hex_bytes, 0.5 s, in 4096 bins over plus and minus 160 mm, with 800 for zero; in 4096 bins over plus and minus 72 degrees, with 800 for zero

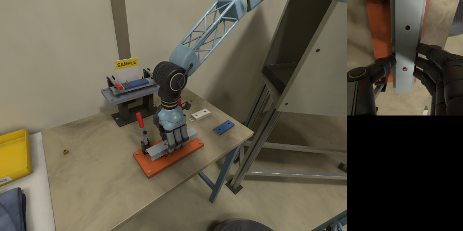R 8 491 453, 3 100 -4, 60 -5 -80, 35, tips 0 -29 175, 30 29 178, 0 28 178, -30 28 178. Base. Camera 583, 3 62 79, 100 -5 0

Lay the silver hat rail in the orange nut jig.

7C37F18597F3815802DE3800800800800800800800800800800800800800800800
